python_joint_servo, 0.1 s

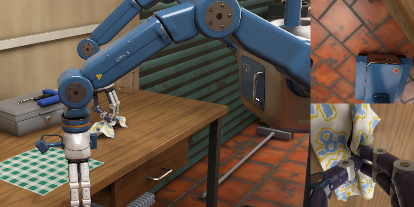R joints 133 26 85 -14 -62 -154, 515 -352 44, -25 18 -95, -78 55 30, 0, tips 0 -8 146, 12 4 148, -12 3 147. L joints 125 0 66 0 -57 90, 660 225 70, 0 0 -100, 0 -100 0, 126, tips 0 75 145, 12 -74 147, -12 -74 147. Torso joints 616. Camera 717 1200 567, -21 -93 -29, -98 22 1
right.servo_j([2.320, 0.459, 1.484, -0.236, -1.080, -2.693])
right.gripper.move(0.000)
right.move_thumb(0.000, -0.008, 0.146)
right.move_index(0.012, 0.004, 0.148)
right.move_middle(-0.012, 0.003, 0.147)
left.servo_j([2.177, 0.000, 1.154, -0.001, -1.003, 1.572])
left.gripper.move(0.126)
left.move_thumb(0.000, 0.075, 0.145)
left.move_index(0.012, -0.074, 0.147)
left.move_middle(-0.012, -0.074, 0.147)
torso.move(0.616)

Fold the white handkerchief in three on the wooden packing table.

right.servo_j([2.292, 0.457, 1.432, -0.227, -1.097, -2.687])
right.move_thumb(0.000, 0.003, 0.142)
right.move_index(0.012, -0.004, 0.144)
right.move_middle(-0.012, -0.004, 0.144)
left.servo_j([2.176, 0.000, 1.153, -0.001, -1.003, 1.572])
